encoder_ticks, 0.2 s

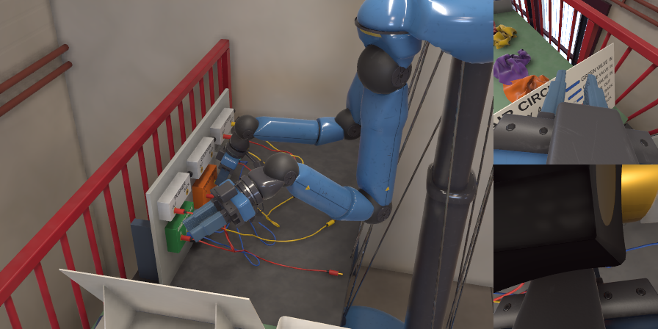R joints -24 12 89 -9 -78 22, 564 -38 161, 42 1 -91, 3 -100 0, 12. L joints 44 -7 139 0 -62 1, 415 536 434, 68 65 -34, 70 -72 0, 28. Torso joints 806. Base. Camera 32 1381 1157, 25 -81 -53, -96 -28 -3
1774,2179,3061,1942,1165,2301,12,2544,1968,3629,2043,1344,2054,28,806,0,0,2048

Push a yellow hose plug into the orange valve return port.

1773,2178,3063,1943,1163,2301,28,2545,1968,3630,2044,1343,2053,28,806,0,0,2048
